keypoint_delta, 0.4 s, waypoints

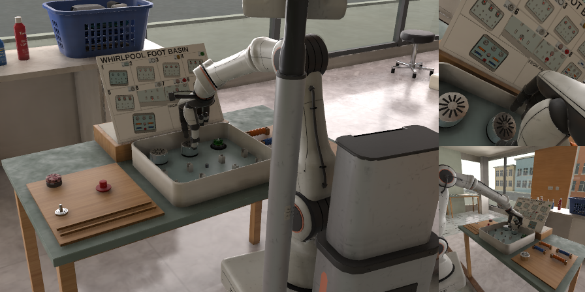R -87 683 1538, 0 100 3, -35 -3 94, 41, tips 21 23 176, 21 109 178, 9 62 105, -14 58 93, -30 55 85. Base. Camera 754, 1 42 91, 100 -2 0

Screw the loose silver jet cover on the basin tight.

R502499500514501504478500495t500500500m500500500r500499501l500500500 B500500500
